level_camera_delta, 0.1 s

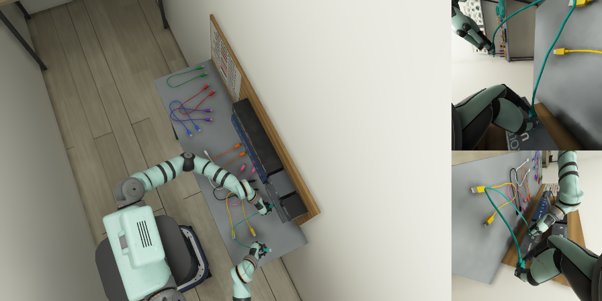R 203 1551 114, 71 71 2, -3 0 100, 4, tips 14 28 104, 13 52 105, 6 38 52. L 239 1603 315, 64 73 25, -33 -4 94, 3, tips 14 -28 104, 13 -51 105, 6 -38 53. Base. Camera 2576, 2 94 35, 100 -2 0

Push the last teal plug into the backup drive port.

R500500500500500500496t501512496i502488496m500500500 L496500497500500500497t501475489i505524488 B500500500
